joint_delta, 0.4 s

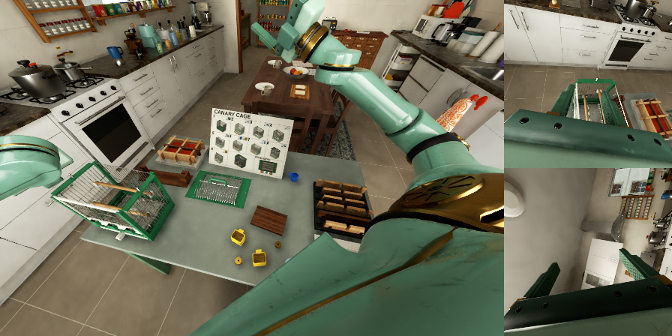R joints 29 68 -6 121 0 -12 -22, 514 -335 674, 82 35 46, 51 -8 -86, 110. L joints 84 37 -86 97 62 -108 -55, 623 257 374, 71 41 -57, 50 -86 1, 50. Torso joints 438. Base. Head -33 47. Camera 103 -43 695, 57 -36 -74, -54 -84 0

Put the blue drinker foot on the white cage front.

R330541572509843250479500 L499500500500499500500500 B500500500
